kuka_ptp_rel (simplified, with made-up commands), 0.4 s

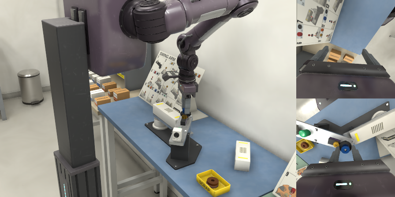R joints 101 14 -130 112 -51 -3 -150, 365 -58 184, 0 0 -100, 46 89 0, 38. L joints 99 76 -122 96 -67 0 -147, 417 447 207, -1 0 -100, -97 -24 1, 110. Torso joints 921. Base. Camera -475 -977 772, 53 75 -40, 82 -58 -1

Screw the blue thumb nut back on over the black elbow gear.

R: PTP_REL {A1 -0.02, A2 -0.05, A3 0.00, A4 0.02, A5 -0.01, A6 0.01, A7 -0.04}
R: GRIP(0.0)
